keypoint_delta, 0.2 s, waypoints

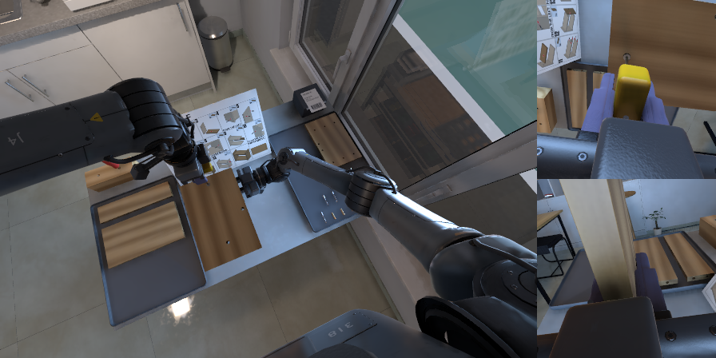R -159 751 213, -92 -1 -38, -38 0 92, 20. L -177 552 205, 0 100 1, 33 1 -94, 26. Base. Camera 958, 0 94 33, 100 0 0

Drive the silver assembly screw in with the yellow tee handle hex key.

R499499501495501513509501476 L501505498484500523517500476 B500500500
